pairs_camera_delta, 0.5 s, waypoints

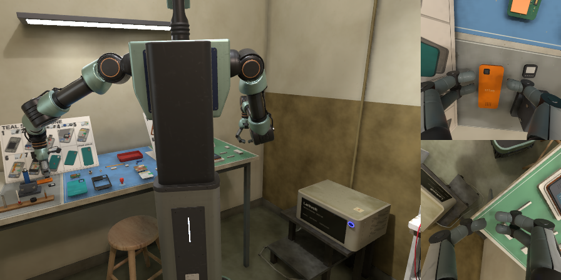R 207 17 1437, 3 96 27, -99 -1 14, 13, tips 0 -15 130, 12 14 130, -12 15 131. L -803 177 1239, 3 96 27, 59 20 -78, 47, tips 0 33 130, 12 -31 131, -12 -31 131. Base. Camera 511, -3 -96 -27

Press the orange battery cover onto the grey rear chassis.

R: position x=+0 y=+0 z=+0 grip=+1 thumb thumb_x=+0 thumb_y=+0 thumb_z=+0 index index_x=+0 index_y=+0 index_z=+0 middle middle_x=+0 middle_y=+0 middle_z=+0 | L: position x=-2 y=+1 z=-1 rotation rx=+0.0 ry=+0.4 rz=+0.3 grip=+1 thumb thumb_x=+0 thumb_y=+0 thumb_z=+0 index index_x=+0 index_y=+0 index_z=+0 middle middle_x=+0 middle_y=-1 middle_z=+0 | base forward=+0 left=+0 turn_left=+0.0
